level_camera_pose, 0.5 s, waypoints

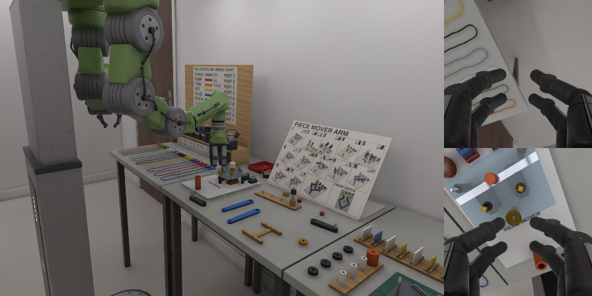R -11 383 1200, 0 100 0, 19 0 -98, 30, tips 18 -23 147, 18 23 147, -18 23 147, -18 -23 147. L -561 285 1521, 0 100 0, -98 0 -21, 30, tips 18 23 147, 18 -23 147, -18 -23 146, -18 23 147. Base. Camera 480, 0 25 97, 100 -2 0
R497596550500600500519500402030t500500500i500500500m500500500r500500500 L360571630500600500402500479030t500500500i500500500m500500500r500500500 B500500500

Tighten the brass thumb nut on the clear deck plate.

R497600550500600500563500423031t500499500i500499500m500499500
